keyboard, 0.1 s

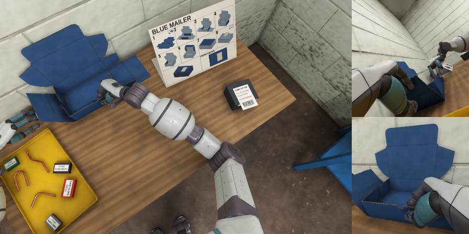R -350 916 412, -56 81 -17, -48 -15 87, 0, tips 23 48 153, 32 64 155, 6 66 154. L -616 876 285, 49 62 61, -39 78 -49, 32, tips 21 -31 153, 30 -84 155, 6 -84 154. Base. Camera 978, 0 94 33, 100 0 0

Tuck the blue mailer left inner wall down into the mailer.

L> d7 r4 w4 z4 thumb 0 -2 0
